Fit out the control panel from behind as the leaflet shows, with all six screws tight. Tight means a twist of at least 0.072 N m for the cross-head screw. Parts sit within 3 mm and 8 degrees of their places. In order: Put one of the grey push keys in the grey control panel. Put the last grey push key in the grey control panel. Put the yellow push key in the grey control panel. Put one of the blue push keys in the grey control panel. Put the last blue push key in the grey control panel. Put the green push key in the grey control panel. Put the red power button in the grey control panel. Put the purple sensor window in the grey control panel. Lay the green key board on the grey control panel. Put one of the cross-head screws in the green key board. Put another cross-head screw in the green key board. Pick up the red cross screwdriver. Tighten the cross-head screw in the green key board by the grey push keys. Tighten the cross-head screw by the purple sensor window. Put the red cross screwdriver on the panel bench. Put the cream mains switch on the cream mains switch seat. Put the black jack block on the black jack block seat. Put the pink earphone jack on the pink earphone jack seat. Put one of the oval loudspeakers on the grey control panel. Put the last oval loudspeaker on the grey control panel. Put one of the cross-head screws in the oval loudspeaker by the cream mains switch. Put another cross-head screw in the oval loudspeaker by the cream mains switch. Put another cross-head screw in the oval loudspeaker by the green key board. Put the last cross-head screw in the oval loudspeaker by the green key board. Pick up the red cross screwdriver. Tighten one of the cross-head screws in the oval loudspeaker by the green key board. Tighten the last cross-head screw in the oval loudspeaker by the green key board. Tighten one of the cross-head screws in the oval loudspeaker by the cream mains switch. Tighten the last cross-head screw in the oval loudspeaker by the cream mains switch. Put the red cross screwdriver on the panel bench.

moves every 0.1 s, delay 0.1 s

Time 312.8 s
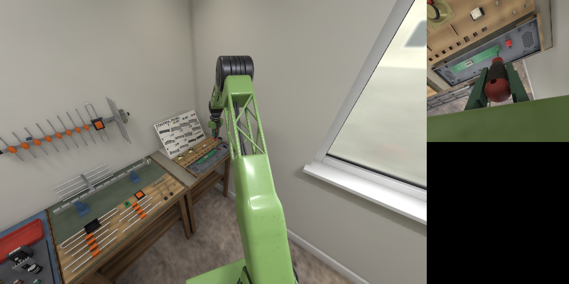C534 R502652487501600501584499554032e515523392

R500504502499529500500
R500504500500528500500
R500504501500528500500
R501504501500528500500
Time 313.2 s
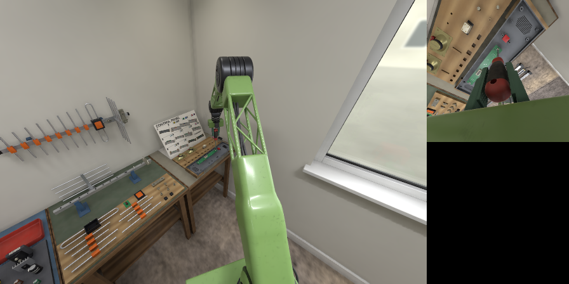C534 R501652487501600501599499514032e515524393

R500504500500528500500
R501504499501529500500
R501504500500529500500
R500504500500528500500
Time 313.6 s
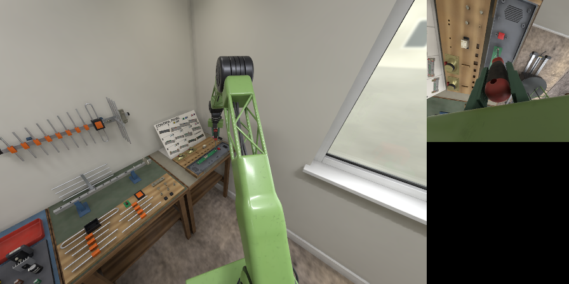C534 R502652487501600500595500470032e515523392

R500505500500528500500
R500504500500528500500
R500504500500528500500
R500504500500529500500
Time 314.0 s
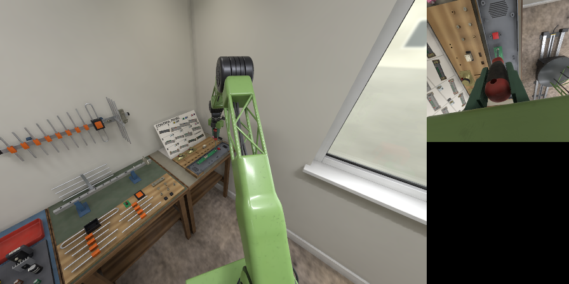C534 R502652487500600500574500433032e515523392

R500504500500529500500
R500505500500528500500
R500504500500528500500
R500504500500528500500
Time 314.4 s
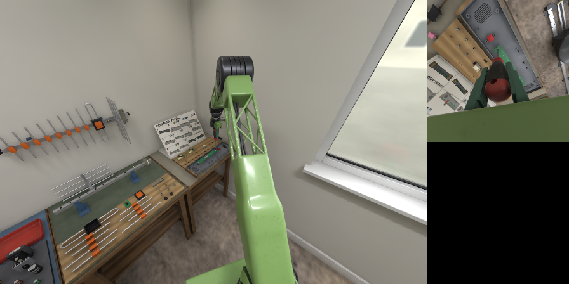C534 R502652487501600500539500408032e515524393

R500504500500528500500
R500505500500529500500
R500504500500529500500
R500504500500528500500
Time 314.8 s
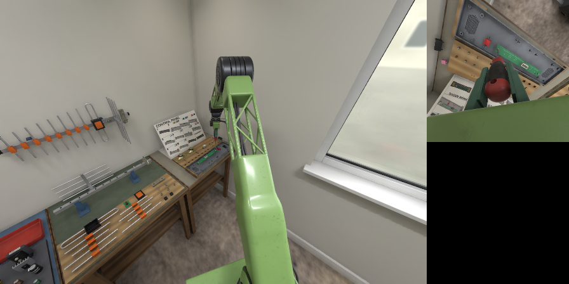C534 R502652487500600500497500400032e515524393

R500504500500528500500
R500505500500528500500
R500504500500529500500
R500504500500528500500
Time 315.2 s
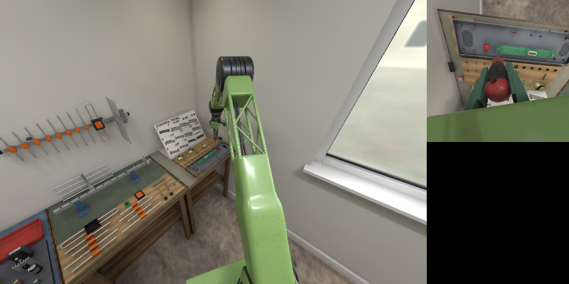C534 R502652487500600500460500408032e515524393

R500501500500518500500
R500499500500505500500
R500499500500498500500
R500499500500496500500
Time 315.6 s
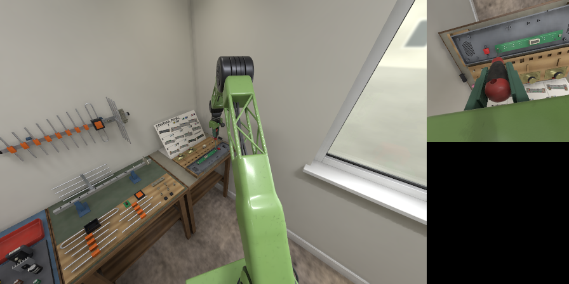C534 R502652487500600500438500421032e515523392

R500499500500497500500
R500498500
R500497500
R500498500
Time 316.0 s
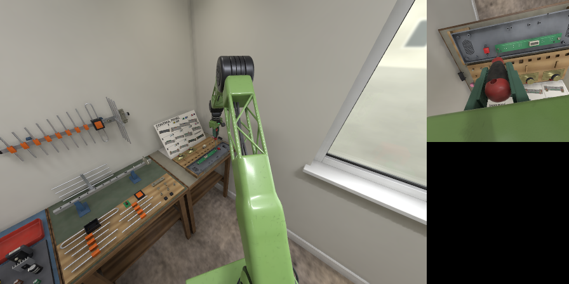C534 R502651487500600500441500419032e515523392

R500498500
hold
hold
hold
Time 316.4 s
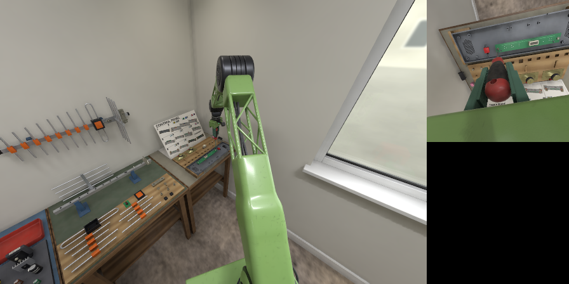C534 R502651487500600500441500419032e515523392

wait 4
R500500500500488500500
R500500500500471500500
R500500500500463500500
R500499500500461500500
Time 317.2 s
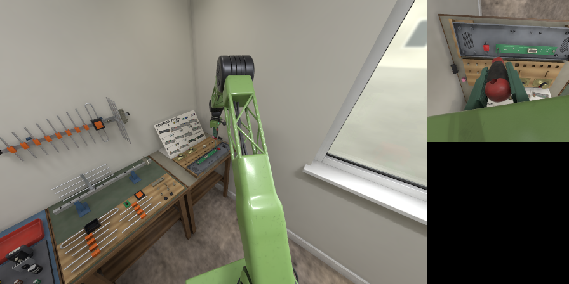C534 R502651487500600500466500406032e515523392

R500499499500461500500
R501500499500461500500
R501500500500461500500
R499500500500460499500
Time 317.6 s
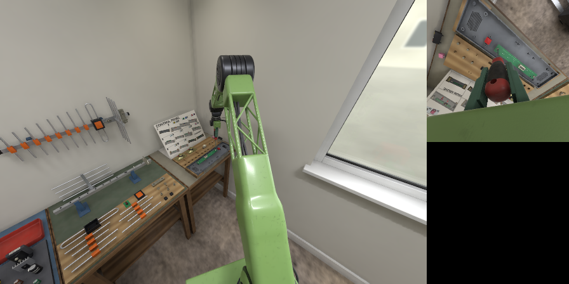C534 R502651487500600500533500406032e515523392

R498500499500460499500
R500500501499461500500
R501499501499461500500
R500500500500461500500
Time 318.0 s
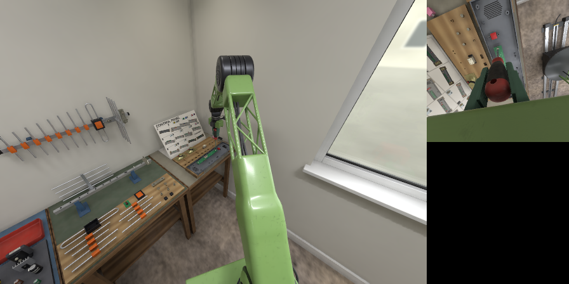C534 R502651487501600500581499442032e515523392

R500499500500461500500
R501500500500460500500
R500500499500460500500
R500499499500461500500
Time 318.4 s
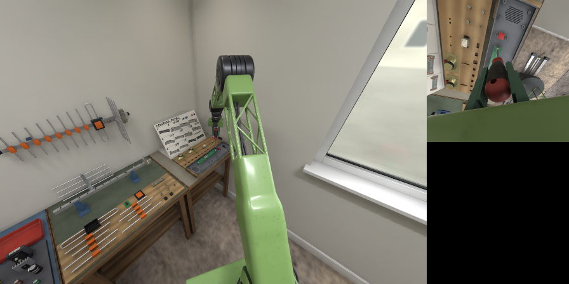C534 R502651487500600501600500500032e515523391

R499500500500461499500
R499501501499461499500
R500500501499461500500
R501500500500461500500
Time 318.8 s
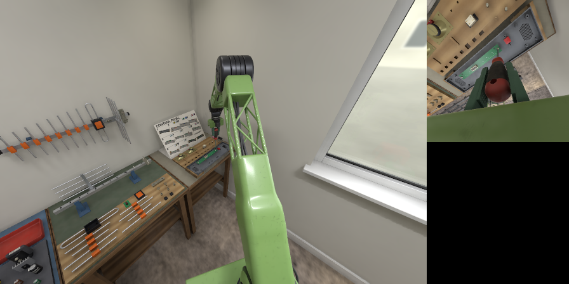C534 R502651487501600500582499557032e515523392

R500499500500461500500
R499499500500472500500
R500500500500489500500
hold
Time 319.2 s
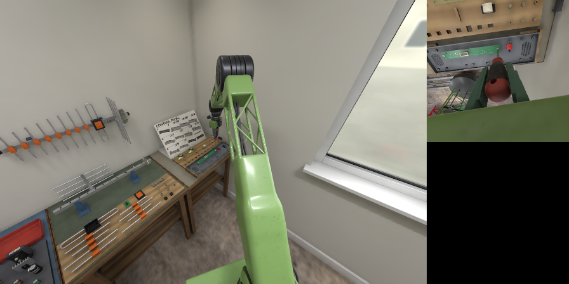C534 R502651487501600500554499584032e515523392

hold
R500500500500500500500
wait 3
R500501500
R500502500
R500503499
R500502499
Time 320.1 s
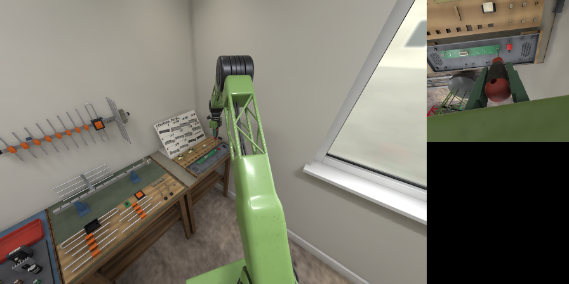C534 R502652487501600500554499584032e515523392

R500502500
R501502500
R501503500
hold
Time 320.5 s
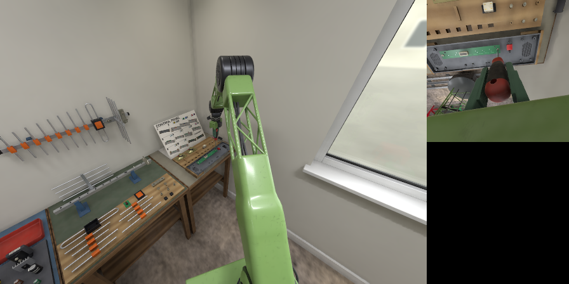C534 R502652487500600501554499584032e515523392

R500502501
hold
R500502500
hold
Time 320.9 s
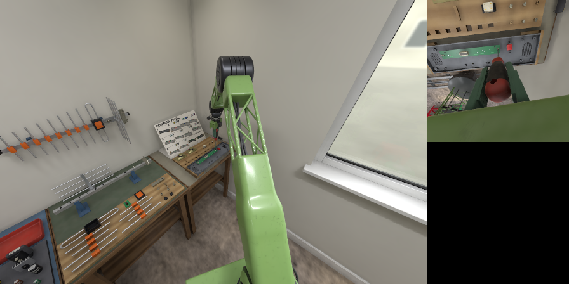C534 R502652487500600500554500584032e515523392

R500503500
R500504500
hold
R501504500500503500500
R501504500500513500500
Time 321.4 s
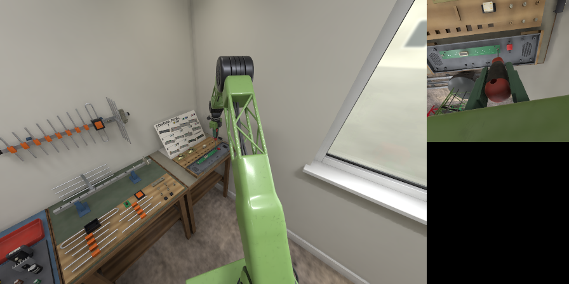C534 R502652487500600501555499583032e515523392

R501504500500522500500
R499504500500526499500
R499504500500526499500
R500504500500526500500
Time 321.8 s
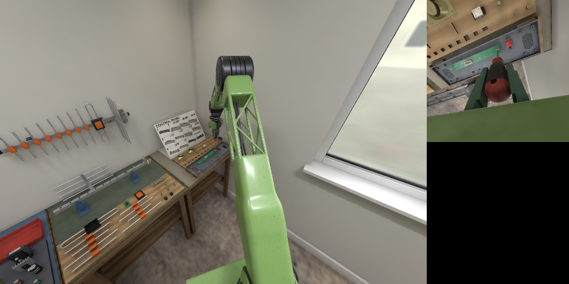C534 R502652487501600501581499558032e515523392

R502504500500526501500
R500504500500527500500
R499504500500527499500
R501504500500526500500
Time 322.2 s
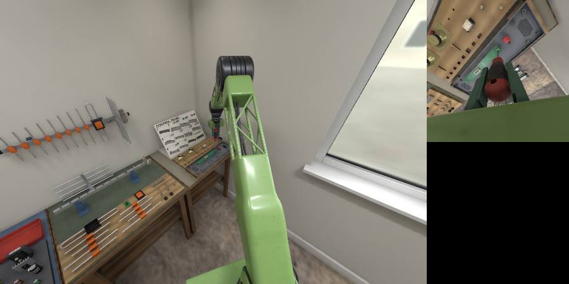C534 R502652487501600501597499526032e515523392

R501504500500526501500
R500504500500526500500
R499504500500526499500
R500504500500526500500
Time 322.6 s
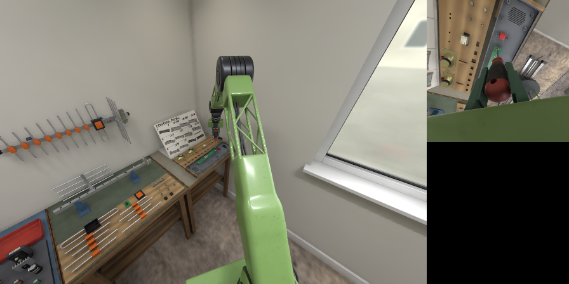C534 R502652487501600501599499487032e515523392

R500504501499526500500
R500504500500527500500
R500504500500527500500
R500504500500526500500
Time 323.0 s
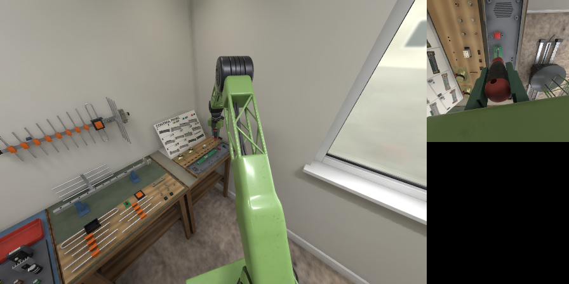C534 R502652487501600501586500449032e515523392

R500504500500526500500
R500505500500526500500
R500504500500526500500
R500504500500526500500
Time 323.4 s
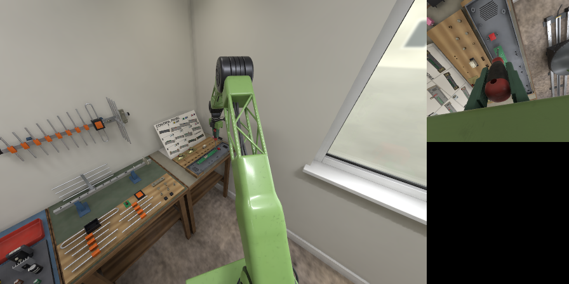C534 R502652487501600500559500420032e515524392

R500504500500526500500
R500504500500527500500
R500505500500527500500
R500504500500526500500
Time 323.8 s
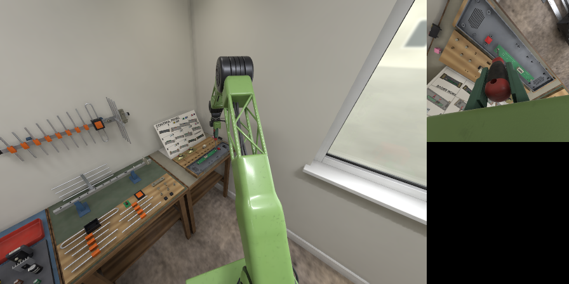C534 R502652487501600500518500402032e515524393

R500504500500526500500
R500504500500526500500
R500504500500526500500
R500504500500526500500
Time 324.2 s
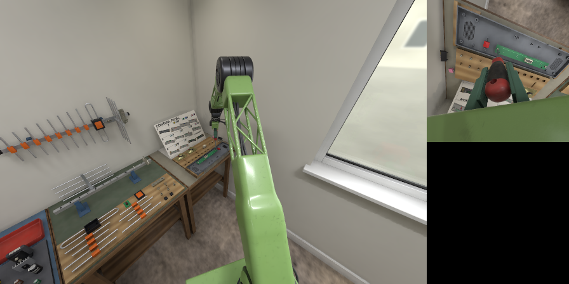C534 R502652487501600500479500402032e515524392

R500505499501526500500
R500504500500527500500
R500503500500523500500
R500500500
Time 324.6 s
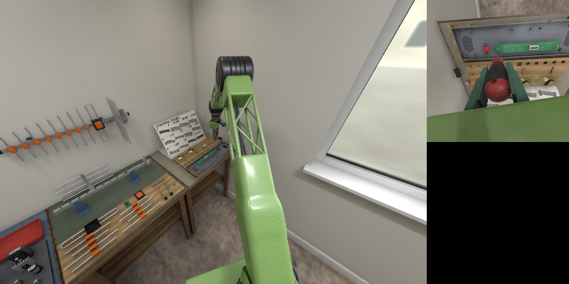C534 R502652487501600500447501415032e515523392

R500499500500500500500
R500499500500496500500
R500499500500496500500
hold
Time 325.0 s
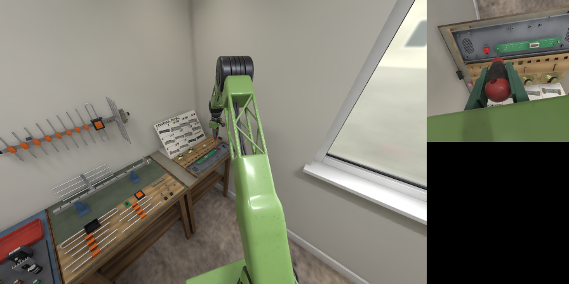C534 R502652486501600500446501416032e515523392

R500498500
R500497500
hold
R500499500
